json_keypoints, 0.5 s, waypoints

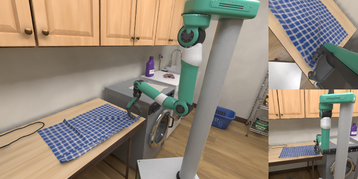R 291 -230 777, -45 21 -87, 78 -37 -50, 45, tips 22 25 153, 30 90 154, 6 90 154. Camera 517 780 1393, -17 -92 -35, -99 15 8
{"arm": {"points": [345.9, -254.9, 881.2, 265.8, -217.7, 793.6, 316.9, -241.6, 761.1], "thumb": [21.6, 25.0, 152.7], "index": [29.5, 90.4, 154.3], "middle": [5.8, 90.5, 153.8]}}

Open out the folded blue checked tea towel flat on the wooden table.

{"arm": {"points": [337.0, -236.8, 876.4, 245.4, -194.1, 804.0, 291.0, -215.3, 762.9], "thumb": [21.7, 25.1, 152.8], "index": [29.5, 90.3, 154.3], "middle": [5.9, 90.5, 153.8]}}
